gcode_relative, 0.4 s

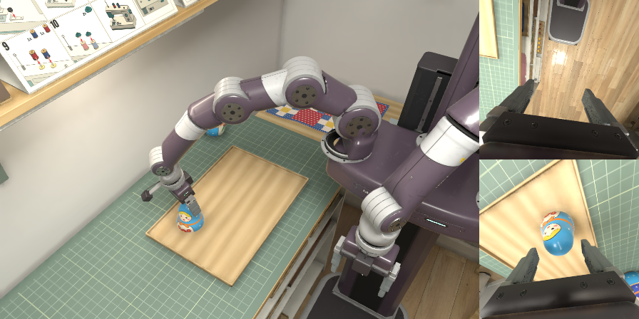R 269 -576 103, -25 7 -97, -27 -96 0, 83. L 349 -29 298, 0 0 -100, 0 100 0, 94. Base. Camera 862 0 1071, -60 -39 -69, -55 84 0

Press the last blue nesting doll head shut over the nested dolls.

T1 G91 G1 X-1.3 Y-0.3 Z-25.0
